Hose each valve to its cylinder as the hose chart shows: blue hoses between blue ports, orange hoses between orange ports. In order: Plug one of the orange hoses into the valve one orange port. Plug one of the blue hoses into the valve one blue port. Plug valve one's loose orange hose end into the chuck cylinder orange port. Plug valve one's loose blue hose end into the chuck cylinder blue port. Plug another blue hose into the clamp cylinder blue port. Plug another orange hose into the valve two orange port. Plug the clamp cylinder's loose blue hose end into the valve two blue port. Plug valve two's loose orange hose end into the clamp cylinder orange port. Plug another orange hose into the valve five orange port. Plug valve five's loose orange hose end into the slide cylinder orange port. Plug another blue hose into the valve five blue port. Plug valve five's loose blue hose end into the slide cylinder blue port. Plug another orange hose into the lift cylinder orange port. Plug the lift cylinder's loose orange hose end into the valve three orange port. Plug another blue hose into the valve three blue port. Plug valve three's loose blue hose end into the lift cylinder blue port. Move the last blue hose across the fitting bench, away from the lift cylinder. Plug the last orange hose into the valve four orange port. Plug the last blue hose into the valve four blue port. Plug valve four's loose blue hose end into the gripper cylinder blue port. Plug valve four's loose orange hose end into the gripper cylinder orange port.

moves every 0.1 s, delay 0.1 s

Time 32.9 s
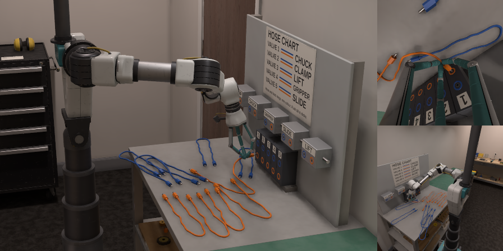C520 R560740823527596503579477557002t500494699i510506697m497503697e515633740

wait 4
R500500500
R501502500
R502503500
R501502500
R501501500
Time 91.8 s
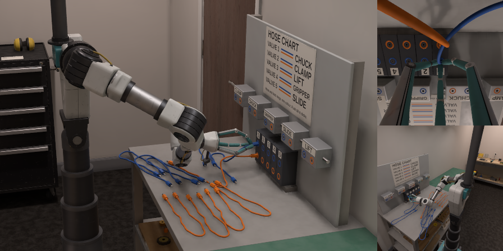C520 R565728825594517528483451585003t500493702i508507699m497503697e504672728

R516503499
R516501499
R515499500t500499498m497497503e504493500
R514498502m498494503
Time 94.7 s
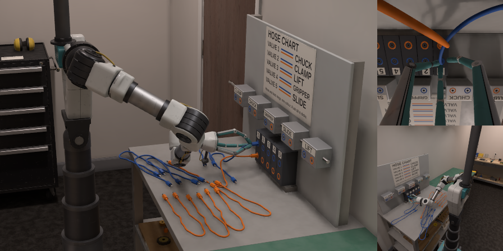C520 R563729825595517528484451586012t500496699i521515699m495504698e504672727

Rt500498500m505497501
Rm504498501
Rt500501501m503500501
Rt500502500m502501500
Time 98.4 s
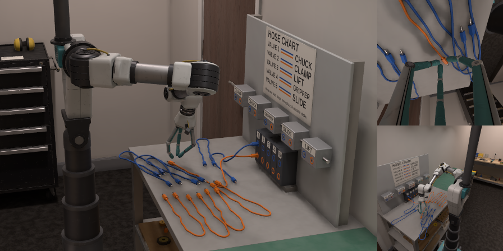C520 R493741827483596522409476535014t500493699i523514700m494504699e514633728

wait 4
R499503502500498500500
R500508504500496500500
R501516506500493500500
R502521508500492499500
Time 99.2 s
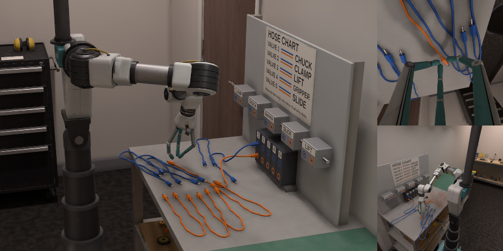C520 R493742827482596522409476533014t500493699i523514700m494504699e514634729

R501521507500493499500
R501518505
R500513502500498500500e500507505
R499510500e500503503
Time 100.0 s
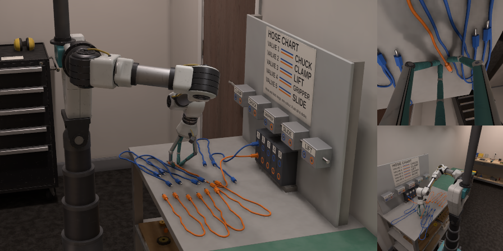C520 R494751829480596520406476525014t500494699i522515699m494504699e514638734

Rt500507498i486490496m506496497
Rt500511496i486490495
Rt500513495i487492495
Rt500511496i488492496
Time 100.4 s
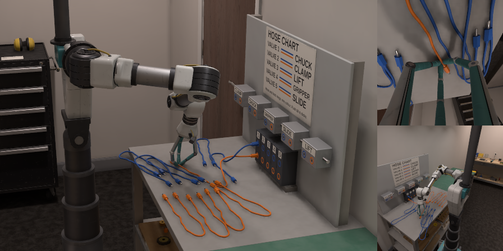C520 R495752829481596520406476525003t500497698i512508696m496504698e514638734

Rt500504499i488492496
Rt500502499
Ri488491495
Rt500504499i487492495
Rt500506498i487492495
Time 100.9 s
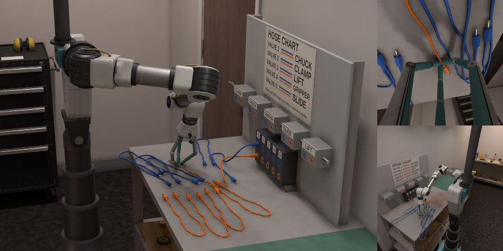C520 R494752829481596520406476525002t500496698i510507696m495504698e514638734

Rt500508498
Rt500510497
Rt500511496
Rt500513496
R498496501t500507498
R498491501t500503499
R500481501500503500500t500502499
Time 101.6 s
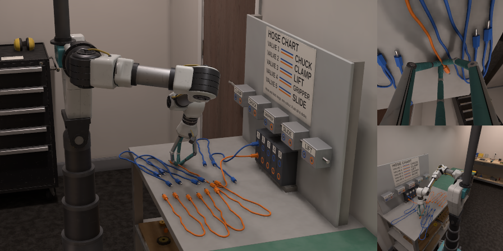C520 R494751829481596520406476525002t500497699i510507697m495505698e514638734

R504472501500506500500t500502499
R510465500500514500500i487492495
R515462500499521500500
R521460500499527500500i486492495
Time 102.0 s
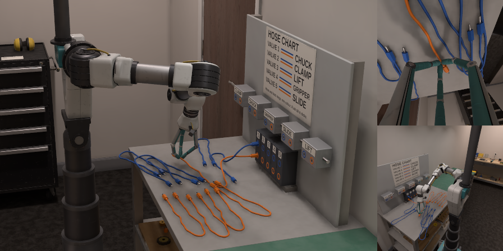C520 R497742829483596522409476534002t500495699i509505697m495503698e514634731

R524460500499530500500i486492494e497478482
R526460501500532500500e496480484
R527461501500533500500i485493494e496479484
R527462501500533500500
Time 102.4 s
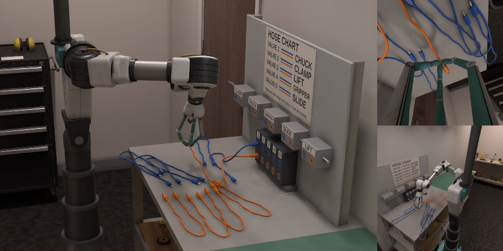C520 R506729830492596526427476564002t500495699i509504697m495502698e513627725

R529461502500533500500
R529463502500533500500
R531464503500533500500i485493494
R532466502499533500500
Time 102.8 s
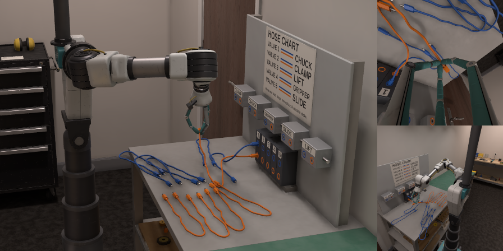C520 R517716830502596528458476587001t500495699i509504697m495502698e512621722

R534467503499533500500e499483504
R535470503499533500500t500504498e499482506
R537471503500533499500e500485510
R537474504500533499500e500486512
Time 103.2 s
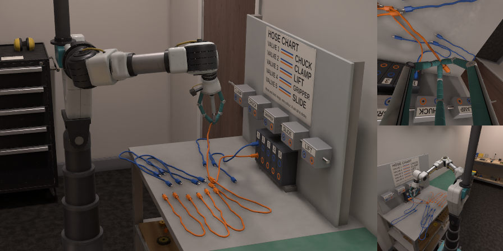C520 R530705830512596524495476597001t500494699i509503697m495502698e512615723

R537477504500533499500
R535484505500533500500
R531491506500533500500
R526497507500532500500
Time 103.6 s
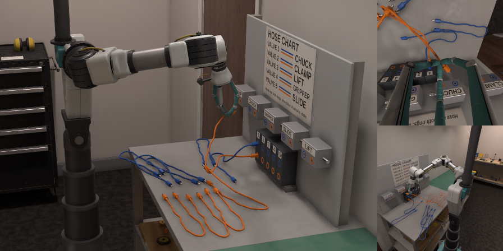C520 R544698831521596518533476591001t500494699i509503697m495502698e512611729

R521502507499530499500i485494494e503501525
R515503507499524499500e502500521
R510503505499517499500e501500515
R505501503500510499500e500499507
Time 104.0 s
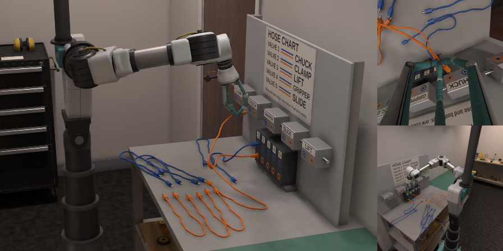C520 R552699832525596509561477576001t500494699i509503697m495502698e513611737

Re500500502
hold
hold
hold
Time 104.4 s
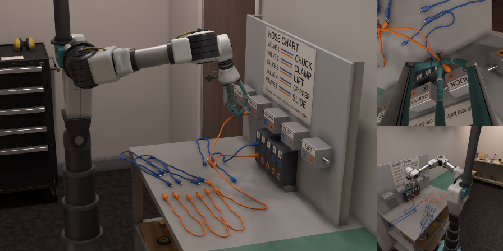C520 R553699833527596508566476572001t500494699i509503697m495502698e513610739

hold
R502498502500503501500
R505498503500506502500
R508498505500508502500
R508498505500508502500
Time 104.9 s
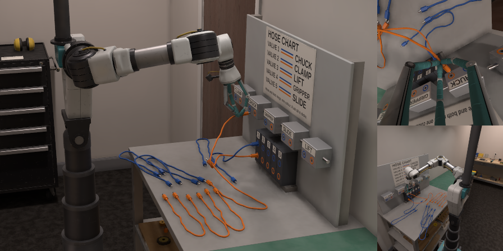C520 R554699833526596507568477570001t500494699i509503697m495502698e513610740

hold
R502497502
R499498501500501500500
hold
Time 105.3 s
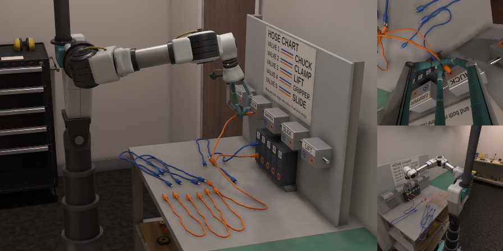C520 R556699834524597505573478565001t500494699i509503697m495502698e513611743

hold
hold
R499499500
hold
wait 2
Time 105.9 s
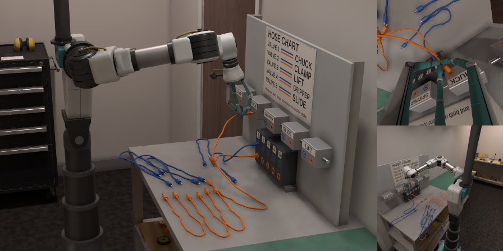C520 R556699834524597505573478565001t500494699i509503697m495502698e513611743

hold
hold
hold
hold
hold
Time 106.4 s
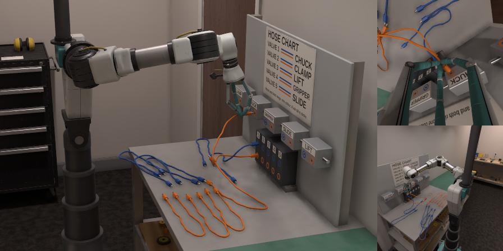C520 R556699834524597505573478565001t500494699i509503697m495502698e513611743

hold
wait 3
R500500501
R502501501
R503502501
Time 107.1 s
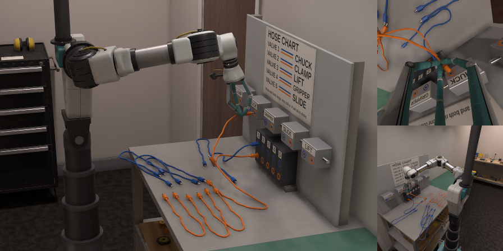C520 R556699834524597505573478565001t500494699i509503697m495502698e513611743

R503502501
R502502501
R502501501
R503499502
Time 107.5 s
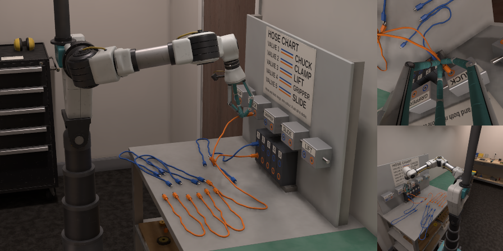C520 R558700834524597505573478564002t500494699i510502697m495502698e513612743

R503497503
R504495505
R505494505
R507495505i484495493
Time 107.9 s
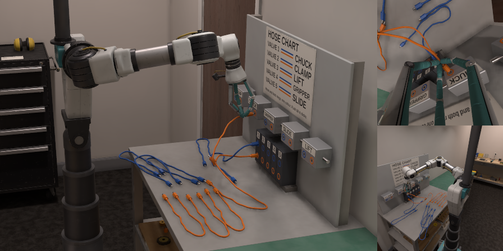C520 R559700834524597505573478565002t500492699i510501697m495501698e513612744

R507496504
R506497503
Ri484496494
Ri483497493m507501497
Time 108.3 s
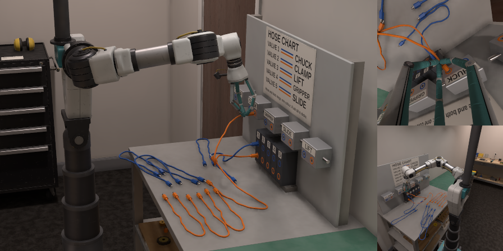C520 R560699835524597505573479565003t500490700i508500696m495499698e513612746

Ri482499493m511502496
Rm515504494
R502499502500500498500t500497499i503507504m493508502
R501499501500498495500t500491500i508511505m488511503
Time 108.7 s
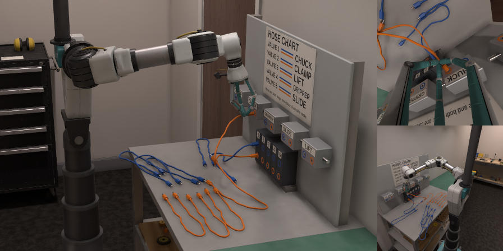C520 R560699835524597505573479565003t500490700i509500696m495500697e513612746

R499500501500495490500t500491499i508512505m486512503
R495502500500492482500t500494500i506506502m486514504
R490504499501489476500t500500499i500499499m497504501e499497481
R487504499501487472500t500502500m503498499
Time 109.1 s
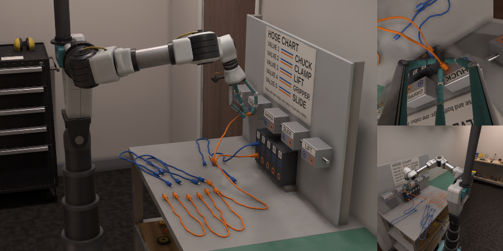C520 R561699835537593506566469569029t500481699i516511701m481512700e513612744

R487504499500487471500m504496499
R488505500499487471500
R490506500498488471500
R491505500498488470500
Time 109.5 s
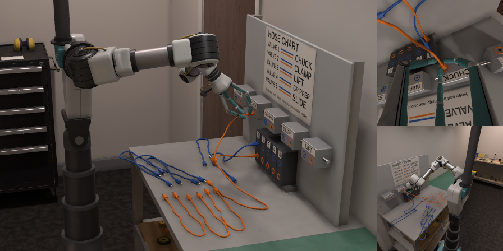C520 R560700835564575514540451578022t500483699i515509700m485509699e513613739

R492505500498489469500e504539500
R493505500498490469500e504552497
R494506500497491468500e502562496
R495506499497492468500e499563495
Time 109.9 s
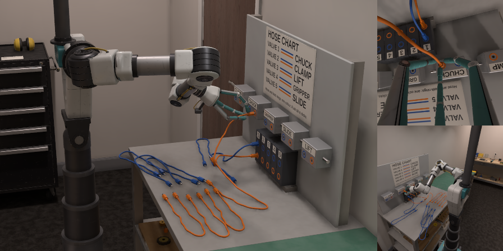C520 R559700835584549522511445582022t500483699i515509700m485509699e515624739

R495506499497493469500e495563497
R496505499497495473500e494553496
R497504499498497479500e493542497
R498502500499498487500e495526497
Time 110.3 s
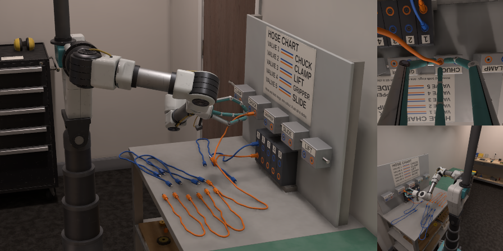C520 R558700835594520527486448584022t500483699i515509700m485509699e514645738

hold
R499499500
hold
hold
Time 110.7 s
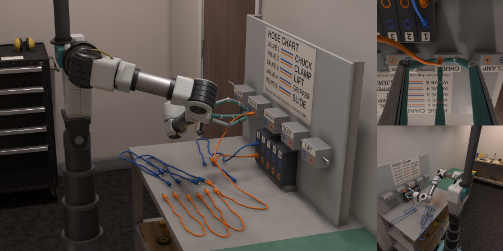C520 R558700835595512528481450584022t500483699i515509700m485509699e513651738

Rt500507501i492495500m508495500
hold
Rt500509500i492495500m508496500
hold
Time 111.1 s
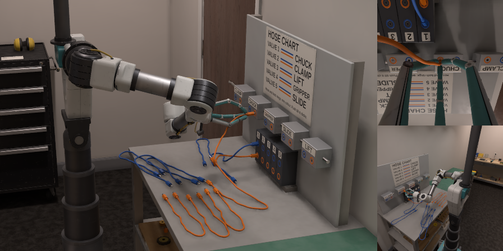C520 R558701835595512528481450584007t500489700i508505700m492504700e513651738

Rm502499500
hold
hold
hold
hold
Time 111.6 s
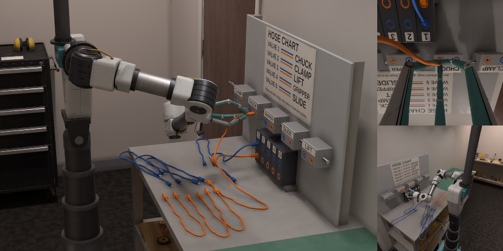C520 R558701835595512528481450584004t500491700i507505700m493504700e513651738

R502499502499500499500
R506498502e498506496
R509498503e498507494
R512498502t500503499m503499499e497509492
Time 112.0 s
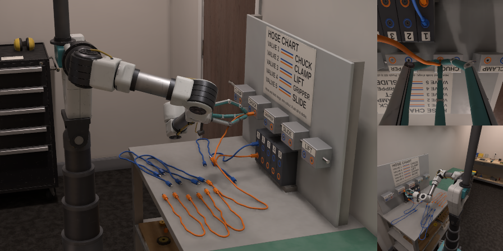C520 R559700835595512528481451585004t500491700i508504700m493504700e513652738

R514498503t500505499i496498499m503498499
R516498502t500508498i493497498m503498500
R518498502t500511497i490496496m501499502
R519499502t500513495i486495495m501498502
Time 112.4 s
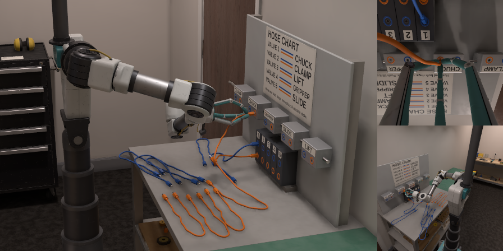C520 R560700836595512529480451585004t500491700i509504700m496503698e512654736

R517499502t500514495i485494495m502497502
hold
hold
hold
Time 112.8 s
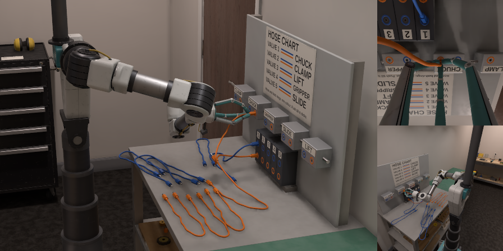C520 R561700836595512529480451585003t500493700i509505700m496504698e512654735

R514500501
R512500501
R506501500
R501501500
R496502500
R494502500t500500499m498498501
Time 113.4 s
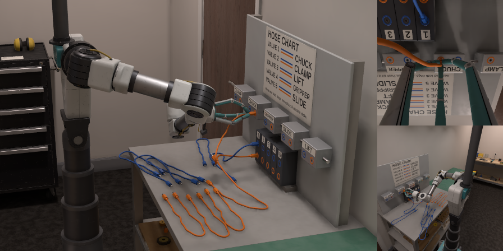C520 R561700836595512529480451585003t500494700i509506701m496505699e512654735

R495501501m497496501
Ri486493495m498495500
Ri489495496m501496499
Rt500505499m503497498
